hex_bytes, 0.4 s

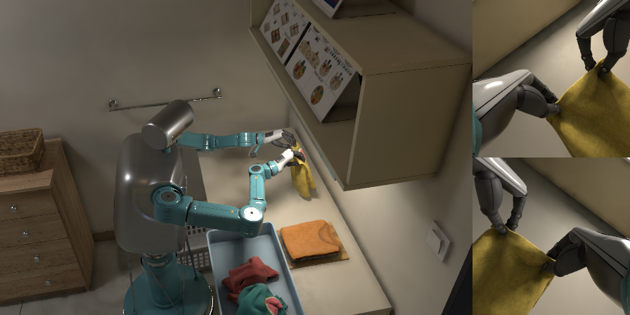R 244 1146 1501, 77 52 36, 47 -85 23, 3, tips 15 35 125, 20 53 126, 4 52 127. L 224 1146 1617, 84 53 -7, -53 85 4, 1, tips 15 -36 125, 20 -52 126, 4 -51 126. Base. Camera 1378, -2 60 80, 100 3 0

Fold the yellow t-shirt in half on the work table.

7B69E08267747FF80AFFF8008008008008008008008008007AA62382488A7FE801FFF800800800800800800800800800800800800
